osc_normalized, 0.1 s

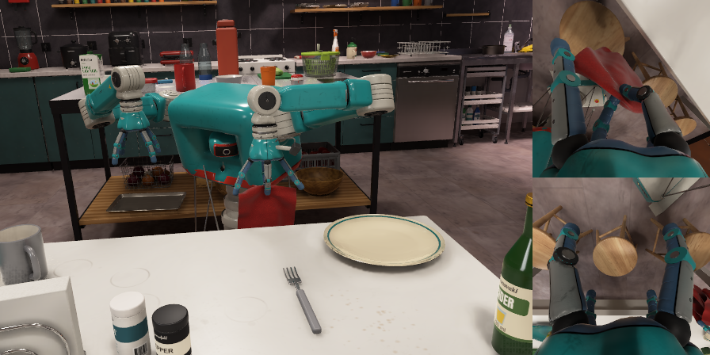R 447 9 102, 0 0 -100, 0 100 0, 126, tips 0 -73 123, 72 0 123, 0 72 123, -72 0 123. L 382 427 62, 5 5 -100, 71 70 8, 0, tips 0 6 123, 83 0 119, 0 -6 122, -75 0 122. Camera 1182 1079 426, -74 -60 -31, -62 78 -3

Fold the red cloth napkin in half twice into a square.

[0.000, 0.000, 0.000, 0.000, 0.000, 0.000, -1.00, 0.000, 0.000, 0.000, 0.000, 0.000, 0.000, 0.000, 0.000, 0.000, 0.000, 0.000, 0.000, 0.000, 0.000, 0.000, 0.000, 0.000, 0.000, 1.00, 0.000, 0.000, 0.000, 0.000, 0.000, 0.000, 0.000, 0.000, 0.000, 0.000, 0.000, 0.000]
